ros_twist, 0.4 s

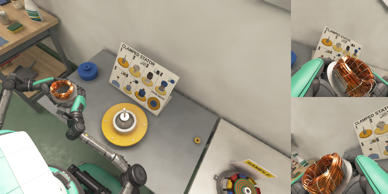R 373 265 236, 4 94 -34, 100 -3 3, 96, tips 3 -13 121, 19 113 120, 2 111 124, -14 110 121, -28 101 104. L 371 290 234, 3 -93 -36, -100 -2 -4, 96, tips 3 11 121, 18 -114 119, 2 -113 123, -14 -110 120, -28 -102 103. Base. Camera 202 -225 932, 48 21 -85, 54 -84 10

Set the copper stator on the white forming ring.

right_twist: {linear: {x: 0.038, y: -0.094, z: 0.130}, angular: {x: 0.01, y: -0.03, z: -0.02}}
right_gripper: {position: 0.095}
right_thumb: {thumb_x: 0.000, thumb_y: 0.000, thumb_z: 0.000}
right_index: {index_x: 0.000, index_y: 0.000, index_z: 0.000}
right_middle: {middle_x: 0.000, middle_y: 0.000, middle_z: 0.000}
right_ring: {ring_x: 0.000, ring_y: 0.000, ring_z: 0.000}
right_little: {little_x: 0.000, little_y: 0.000, little_z: 0.000}
left_twist: {linear: {x: 0.036, y: -0.095, z: 0.131}, angular: {x: 0.00, y: -0.02, z: 0.00}}
left_gripper: {position: 0.095}
left_thumb: {thumb_x: 0.000, thumb_y: 0.000, thumb_z: 0.000}
left_index: {index_x: 0.000, index_y: 0.000, index_z: 0.000}
left_middle: {middle_x: 0.000, middle_y: 0.000, middle_z: 0.000}
left_ring: {ring_x: 0.000, ring_y: 0.000, ring_z: 0.000}
left_little: {little_x: 0.000, little_y: 0.000, little_z: 0.000}
cmd_vel: {linear: {x: 0.000, y: 0.000}, angular: {z: 0.000}}
